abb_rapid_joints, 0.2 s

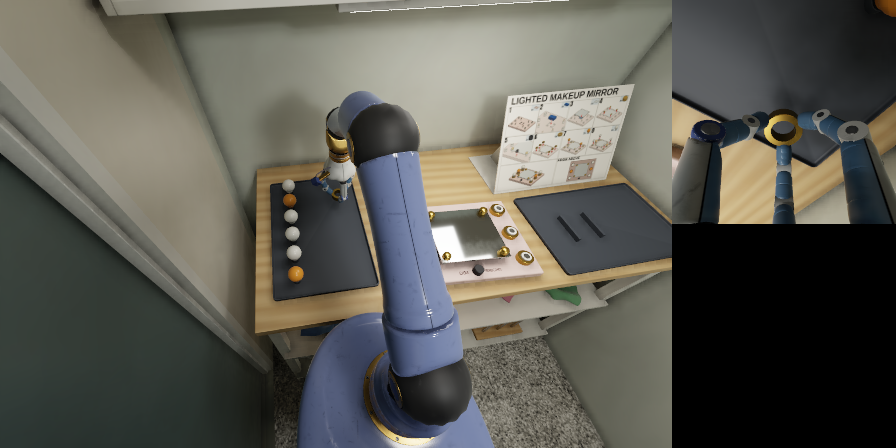R joints -8 44 -5 81 5 52 -6, 614 44 57, 4 1 -100, 99 11 4, 35, tips 0 -26 146, 22 12 146, -21 12 146. Torso joints 531. Base. Camera 14 140 707, 59 -9 -80, -15 -99 0
MoveAbsJ [-7.8,44.4,-5.4,81.4,5.5,52.1,-5.8], vmax, fine, tool0;
g_MoveTo 34.9;
Set_thumb [0.0,-26.4,145.7];
Set_index [22.0,12.4,146.0];
Set_middle [-21.4,12.5,145.8];
Set_torso [531.2];
Set_base [0.0,0.0,0.0];

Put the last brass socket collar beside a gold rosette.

MoveAbsJ [-5.1,37.1,-5.2,93.7,4.7,47.6,-10.6], vmax, fine, tool0;
g_MoveTo 20.1;
Set_thumb [0.0,-12.9,140.1];
Set_index [4.1,2.2,137.0];
Set_middle [-4.6,2.3,136.9];
Set_base [0.0,0.1,0.0];
